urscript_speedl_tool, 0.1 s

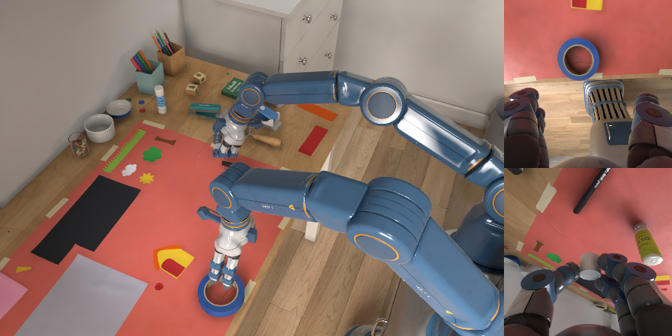R -80 933 956, -43 90 4, 30 18 -94, 19, tips 0 -21 115, 16 20 117, -16 20 117. L -27 892 582, 0 100 0, 43 0 90, 115, tips 0 72 116, 15 -71 117, -15 -71 117. Camera 1821, 1 73 68, 100 -1 0

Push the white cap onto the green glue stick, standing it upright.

speedl(in_tool([-0.048, 0.198, -0.044, 0.32, 0.11, -0.07]), a=5) # right
rq_move(247) # right
set_thumb([0.000, 0.000, 0.000]) # right
set_index([0.000, 0.000, 0.000]) # right
set_middle([0.006, -0.014, -0.004]) # right
speedl(in_tool([0.000, 0.000, 0.000, 0.00, 0.00, 0.00]), a=5) # left
rq_move(0) # left
set_thumb([0.000, 0.000, 0.000]) # left
set_index([0.000, 0.000, 0.000]) # left
set_middle([0.000, 0.000, 0.000]) # left
